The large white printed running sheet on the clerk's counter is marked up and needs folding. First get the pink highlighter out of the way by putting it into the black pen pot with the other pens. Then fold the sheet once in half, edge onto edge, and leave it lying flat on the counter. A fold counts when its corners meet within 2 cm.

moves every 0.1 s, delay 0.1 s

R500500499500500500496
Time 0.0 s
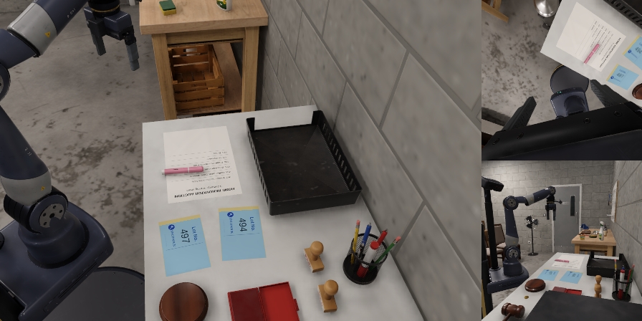C546 R424634476500600501582500442110e378602410

R504505498499502501500
R510512495499505502489
R518523492498509504500
R524531489496513505492
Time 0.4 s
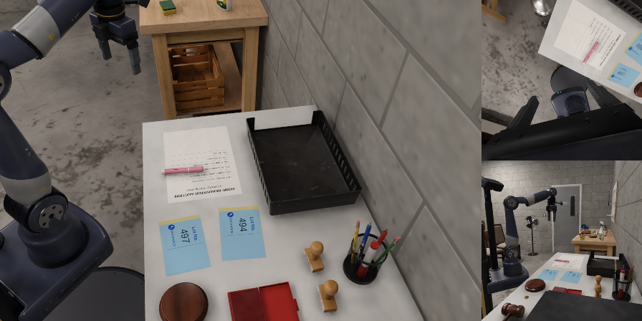C546 R428640474497600499577502436099e379602411

R528537488495516506500
R529538487496516506492
R529538487496515506500
R529538487496515506492
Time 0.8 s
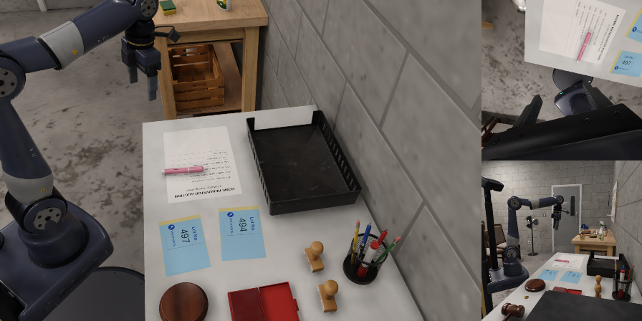C546 R441657468486599494559504420083e386603416

R529538488496515506500
R529538488496515507493
R528539488496514507500
R529539488496514506492
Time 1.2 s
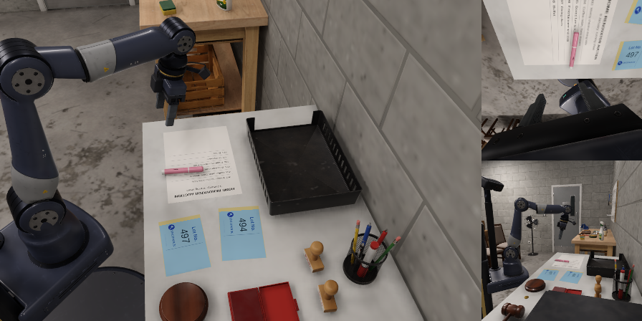C546 R454674463474596493539504408068e399606421

R529538488496514506500
R528537488496514506493
R528537488497513507500
R526535489497511506497
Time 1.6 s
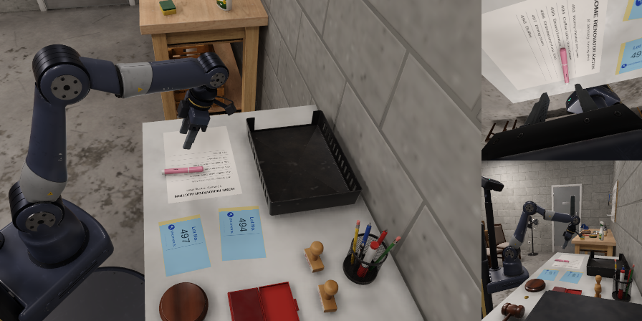C546 R466691457462592495518502402053e416613425

R521528491497509505500
R513518494498506503500
R507509497499503501500
hold
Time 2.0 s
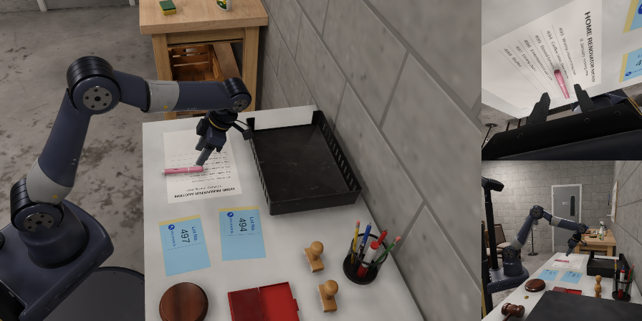C546 R473700454456590496509500400050e425619427

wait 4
R499499499
hold
hold
R499501500500501500494
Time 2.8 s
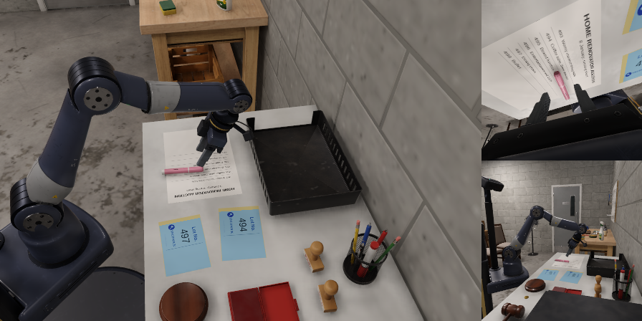C546 R473700454456590496509500400050e425619427

R499508500500500500500
R499516500500499500488
R499521500
R499521500500500500495
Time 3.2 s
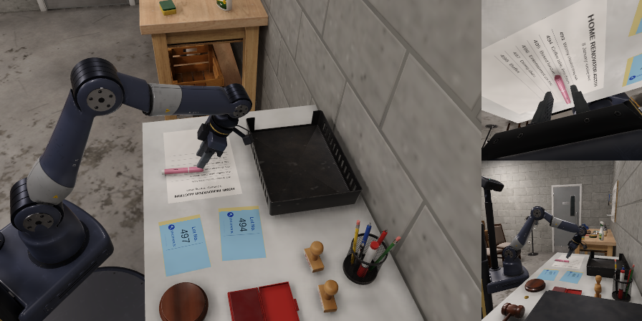C546 R473706455456590496509500400037e427620428

R500519500
R500516500
R499509500
hold
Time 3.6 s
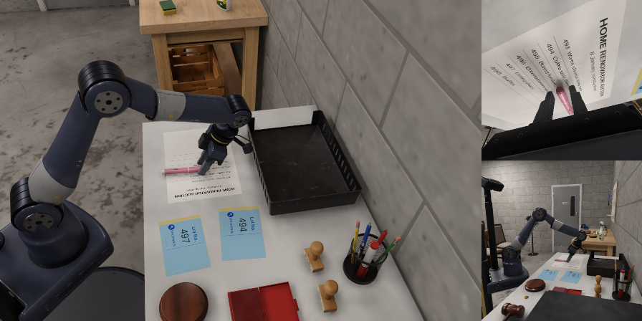C546 R473713455456590496509500400032e429622429

hold
R500499500501500500468
hold
hold
hold
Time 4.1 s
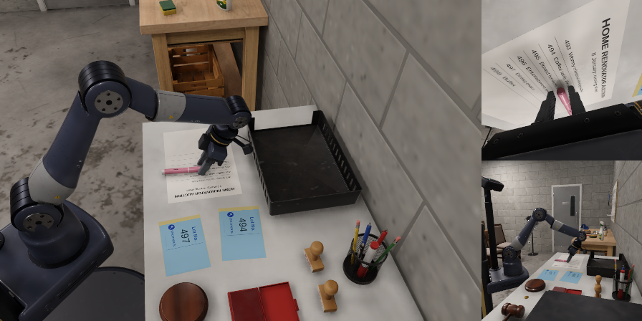C546 R473713455456590497509501400019e429622428

hold
hold
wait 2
R500486498
R501472498
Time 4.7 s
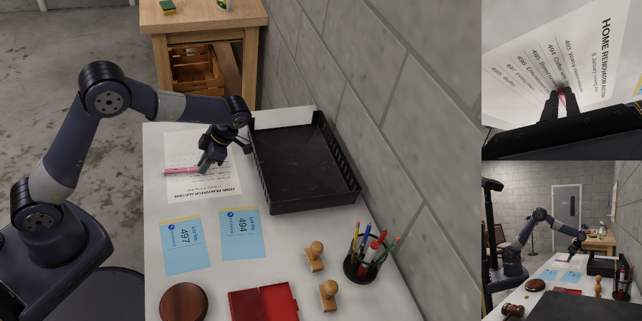C546 R473712455456590497509500400016e429622428

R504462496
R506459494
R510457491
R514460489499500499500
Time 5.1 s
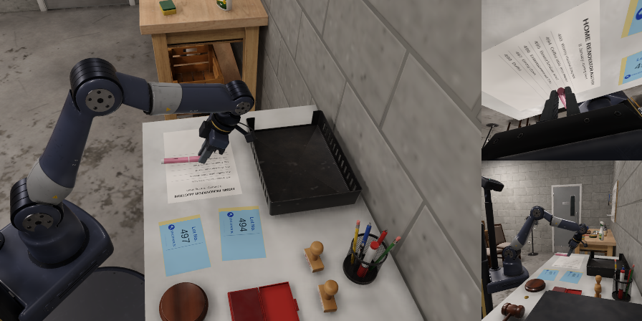C546 R475695453457590497509501400016e426619425

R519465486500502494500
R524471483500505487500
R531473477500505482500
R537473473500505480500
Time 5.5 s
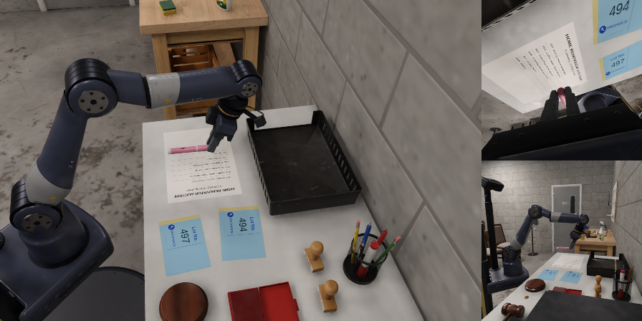C546 R485681446469595498504499400016e423616421

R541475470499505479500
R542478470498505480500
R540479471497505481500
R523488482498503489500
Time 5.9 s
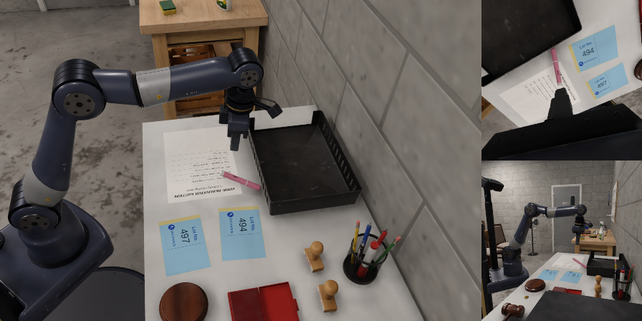C546 R502670433498600497496497400000e421614416

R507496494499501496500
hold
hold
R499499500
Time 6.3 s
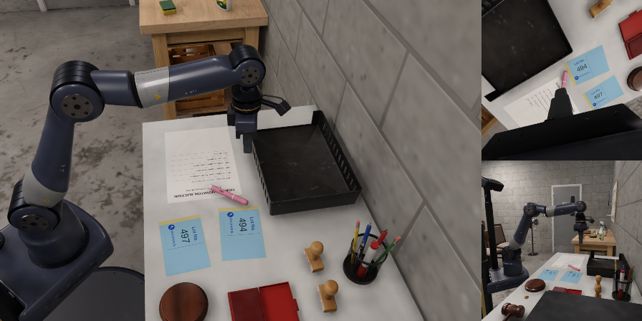C546 R506668430505600495493496400000e421614416

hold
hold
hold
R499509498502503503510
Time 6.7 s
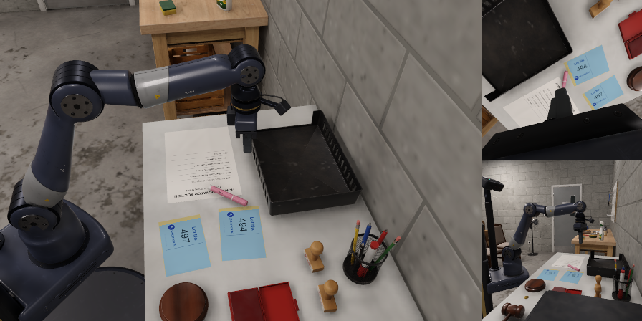C546 R506668430505600495493495400000e421614416

R499518496503507506520
R499528493505511509500
R498534493506514511526
R498537492506516513500
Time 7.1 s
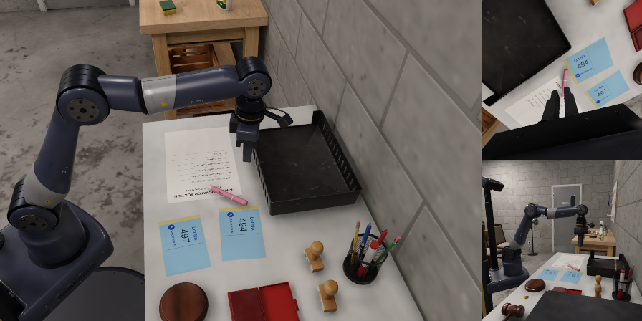C546 R506677428494600501481500402021e427618414

R498536493505516513520
R498535493504515512500
R498532494504514512508
R499525495503511509500
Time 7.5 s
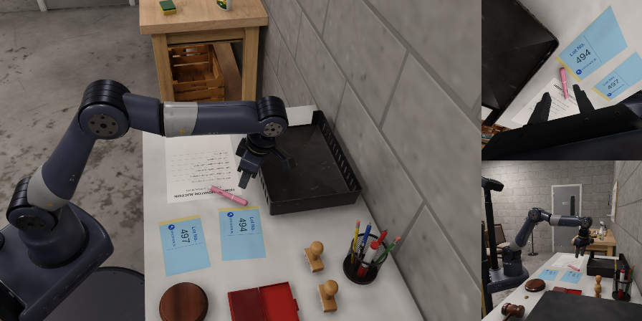C546 R505693425477596512458502409050e437625411

R499515497501507506500
R498507498500504503500
R499502499
hold
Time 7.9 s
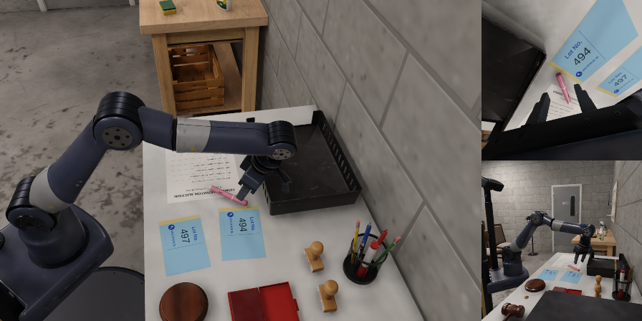C546 R505700423470594517450500414050e440628410

hold
R499508500500500500494
R499517500500500500487
R499522500
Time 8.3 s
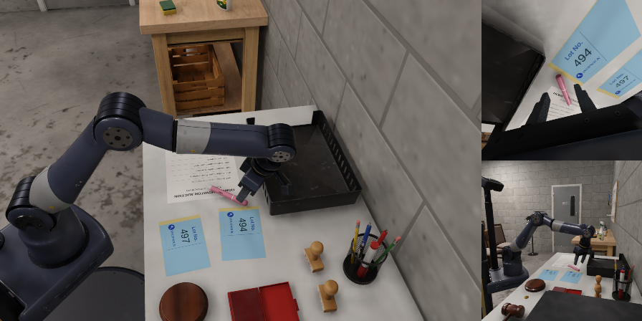C546 R505703423470594517449500414041e441629410

R499522499500501500492
R499520499
R500516500500501499500
R499509500
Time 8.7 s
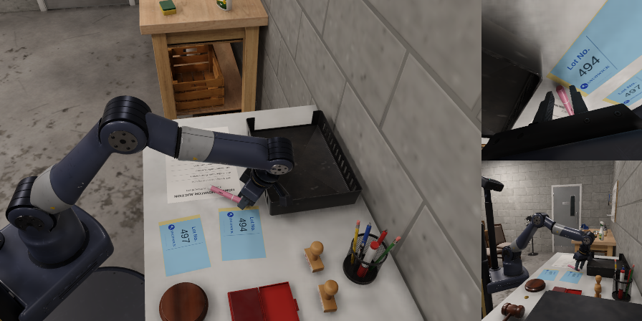C546 R505712423471594517448500414033e443631409

R499502500
hold
R499499500500500500468
hold
hold
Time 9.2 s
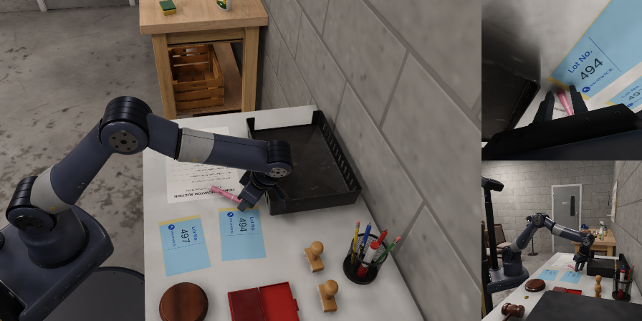C546 R505713423471594517448500414028e443631409

hold
hold
hold
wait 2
R500486499
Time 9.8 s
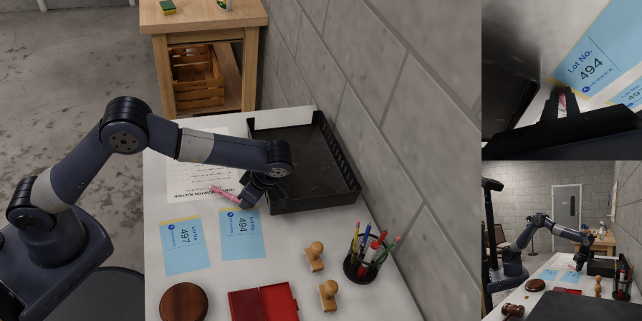C546 R505713423471594517448500414016e443631409

R502472498
R504462497
R505459496
R508457494
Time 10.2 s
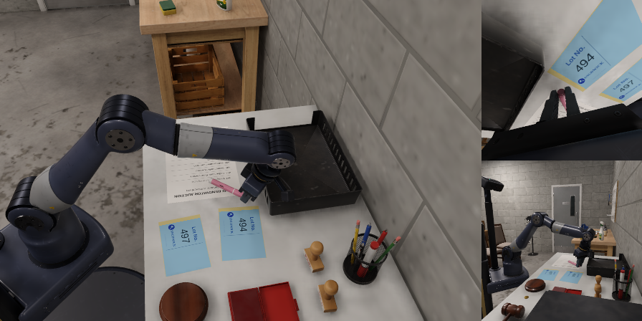C546 R507701422471594517448500414016e441629409

R512459491500500499500
R517464488498499493500
R520469486495498486500
R524470484493496480500
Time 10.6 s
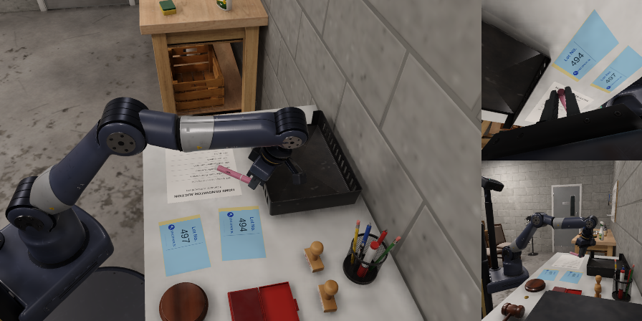C546 R513684418478596515449502414016e441629408

R529470481491495476500
R534469478489496475500
R537468475489497475500
R539468474488498475500
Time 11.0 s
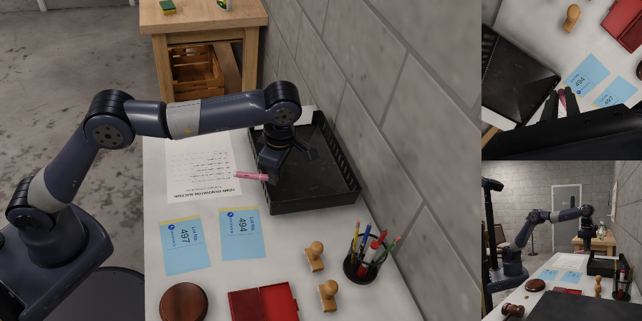C546 R527670409512599500456505410016e436624407

R540467473488498476500
R540466474488499476500
R541466472488500475500
R542467472488499474500
